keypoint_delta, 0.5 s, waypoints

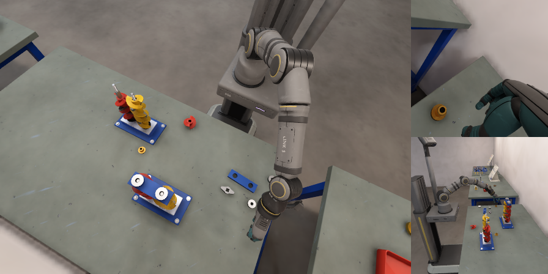R 209 658 -16, -2 100 2, -42 1 -91, 20, tips 13 17 105, 13 62 105, 5 37 62. Base. Camera 1502, 7 90 42, 100 -8 0

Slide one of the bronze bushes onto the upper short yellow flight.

R527559484503499493505499501t500500500i500500500m500500500 B500500500
